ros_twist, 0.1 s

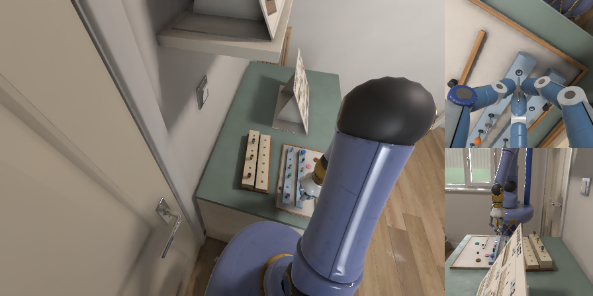R 378 -56 77, 0 0 -100, 0 100 0, 8, tips 0 -13 146, 11 6 146, -9 5 146. Base. Camera 11 172 782, 57 17 -80, 28 -96 0

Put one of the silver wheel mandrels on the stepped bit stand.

twist: {linear: {x: 0.000, y: 0.001, z: 0.023}, angular: {x: 0.00, y: 0.00, z: 0.00}}
gripper: {position: 0.000}
thumb: {thumb_x: 0.000, thumb_y: 0.000, thumb_z: 0.000}
index: {index_x: 0.000, index_y: 0.000, index_z: 0.000}
middle: {middle_x: 0.000, middle_y: 0.000, middle_z: 0.000}
cmd_vel: {linear: {x: 0.000, y: 0.000}, angular: {z: 0.00}}
